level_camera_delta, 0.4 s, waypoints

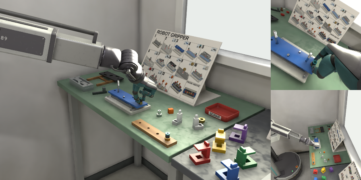R 23 471 1053, -15 98 16, 77 1 64, 0, tips 12 34 120, 16 65 123, 7 33 70, -8 28 65, -17 31 57. Base. Camera 529, 0 38 93, 100 0 0

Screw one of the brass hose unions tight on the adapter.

R502499502502395501504t501497501i500501500m500501510r499502509l500500509 B500500500
